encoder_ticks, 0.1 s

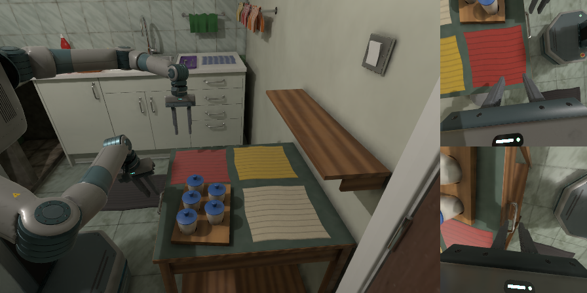R joints 64 23 -91 111 -131 78 0, 538 6 769, 24 17 -95, -97 0 -25, 28. L joints 81 45 -86 89 92 -79 -47, 660 261 896, 0 -21 -98, -100 -1 0, 50. Torso joints 708. Base. Camera 764 -714 1437, 5 84 -54, 100 -8 -2
2775,2305,1010,3310,557,2937,2043,28,2965,2565,1069,3062,3097,1151,1512,50,708,0,0,2048

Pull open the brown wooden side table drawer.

2764,2305,1004,3302,538,2926,2043,28,2965,2565,1069,3062,3097,1151,1512,50,708,0,0,2048
